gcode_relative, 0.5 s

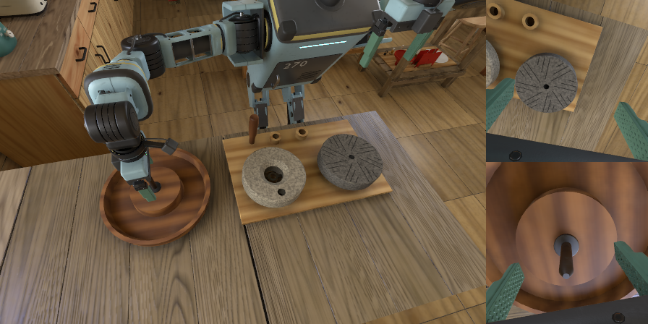R 482 -609 107, 0 0 -100, 100 1 0, 100. L 433 -5 327, 0 0 -100, 0 100 0, 110. Base. Camera 818 -470 634, -52 17 -84, 26 96 3

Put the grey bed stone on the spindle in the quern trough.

T1 G91 G1 X1.9 Y7.3 Z35.8 A0.0 B0.0 C0.0 S110.0
